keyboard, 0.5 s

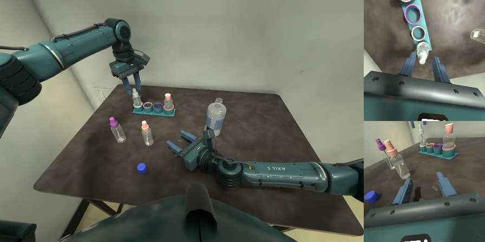R -18 408 316, -69 21 70, 71 0 70, 56. L -199 322 510, 0 100 0, -58 0 -81, 38. Base. Head 5 45. Camera 442, 0 71 71, 100 0 0

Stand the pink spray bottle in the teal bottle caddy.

L> d20 r37 s49 e1
